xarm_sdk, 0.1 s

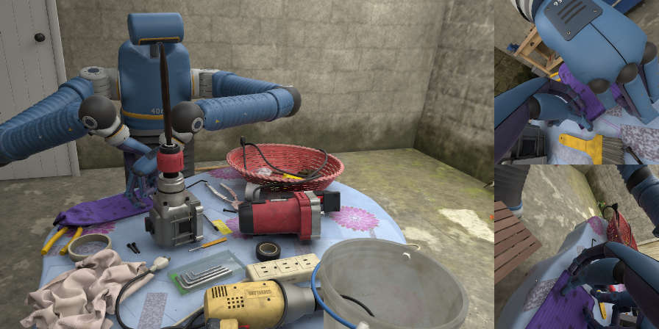R 801 -98 750, 16 -3 -99, -36 93 -9, 32, tips 15 18 145, 23 65 142, 7 65 142, -9 31 70. L 882 -69 751, -3 -1 -100, -35 94 0, 31, tips 15 -19 145, 23 -64 142, 6 -64 142, -9 -31 71. Camera 1753 -85 1203, -88 28 -38, 28 96 4
right.set_servo_cartesian([801.5, -98.4, 750.2, -175.0, 8.1, -158.3])
right.set_gripper_position(233)
right.move_thumb(14.6, 17.9, 144.6)
right.move_index(23.4, 64.6, 142.0)
right.move_middle(6.5, 64.9, 141.8)
right.move_ring(-8.8, 31.1, 70.3)
left.set_servo_cartesian([881.7, -68.9, 750.8, 179.9, -1.9, -159.4])
left.set_gripper_position(224)
left.move_thumb(14.9, -18.8, 144.7)
left.move_index(23.4, -64.4, 142.4)
left.move_middle(6.1, -64.3, 142.3)
left.move_ring(-8.7, -31.3, 70.8)

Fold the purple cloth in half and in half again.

right.set_servo_cartesian([801.3, -98.2, 748.4, -175.0, 8.1, -158.3])
right.set_gripper_position(234)
right.move_thumb(14.7, 18.1, 144.2)
right.move_index(23.5, 65.3, 142.5)
right.move_middle(6.4, 64.9, 141.9)
right.move_ring(-8.8, 31.0, 70.3)
left.set_servo_cartesian([881.5, -68.7, 748.4, 179.9, -1.9, -159.3])
left.set_gripper_position(225)
left.move_thumb(14.9, -19.0, 144.7)
left.move_index(23.5, -64.6, 142.6)
left.move_middle(6.1, -64.2, 142.3)
left.move_ring(-8.8, -31.3, 70.9)
